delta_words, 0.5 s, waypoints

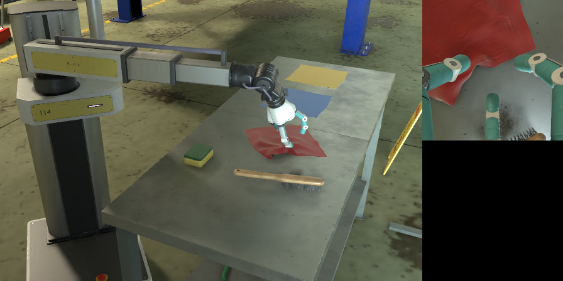R 264 719 1334, 41 89 19, 63 -13 -77, 58, tips 0 -38 147, 32 18 147, -32 18 147. Camera 792, 0 48 88, 100 0 0

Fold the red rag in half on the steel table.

R left 1 down 11 away 10 tipnear 10 ccw 17 tipleft 3 open 27t500487500i512508500m488507500
